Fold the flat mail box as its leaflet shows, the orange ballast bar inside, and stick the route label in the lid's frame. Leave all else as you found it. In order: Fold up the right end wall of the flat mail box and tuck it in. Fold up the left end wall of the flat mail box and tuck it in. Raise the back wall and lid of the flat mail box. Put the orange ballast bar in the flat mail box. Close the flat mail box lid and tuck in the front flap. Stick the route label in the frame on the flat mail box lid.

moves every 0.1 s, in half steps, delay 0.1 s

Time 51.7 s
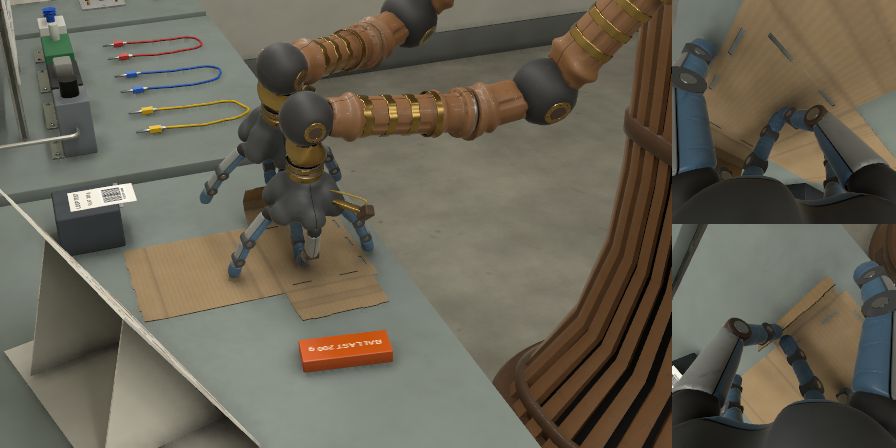C528 R464693648487591539528541413003t500483677i617500676m500505676r377500674e530637707 L477707608492597523531524408000t500503676i615500677m500491679r384500677e580646631

Rt500490501i517500490m500517502r484500489
Rt500495501i519500487m500513502r485500489
Rt500501501i515500489r489500491
Rt500503501i510500492r493500494
Rr496500497
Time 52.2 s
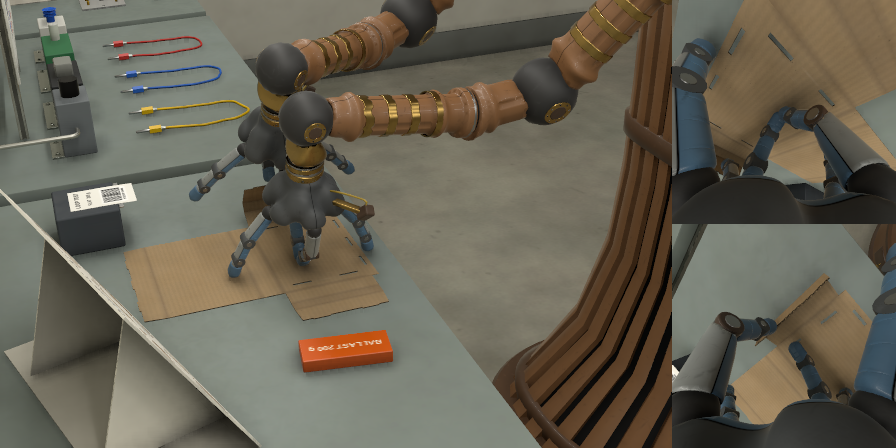C528 R464693647487591539528541413031t500473679i642500661m500524678r358500660e530637707 L477707608492597523531524408000t500503676i615500677m500491679r384500677e580646631

Rr498500498
Ri501500499r499500499
Ri501500499
hold
R502502500
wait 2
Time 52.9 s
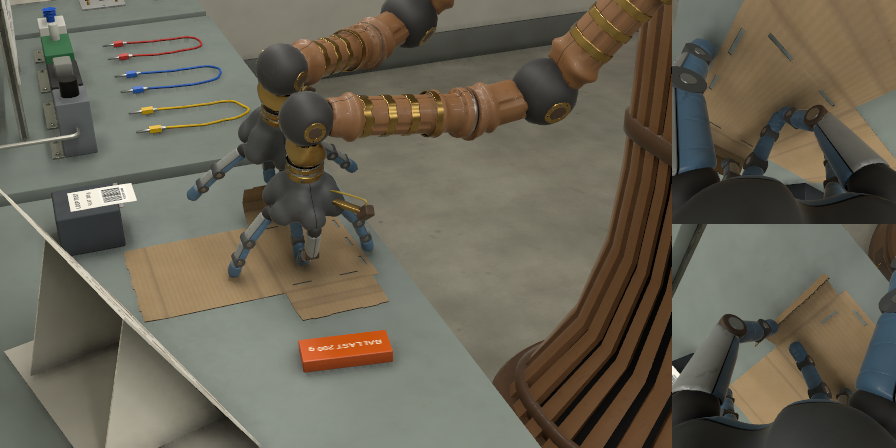C528 R464693647487591539528541413030t500475679i646500658m500524679r355500658e530637707 L477707608492597523531524408000t500503676i615500677m500491679r384500677e580646631

hold
R500488504490500496500
R498476508480500493500
R496472512472500491500
R497472516466500489500
R495476520464500487500e510514546
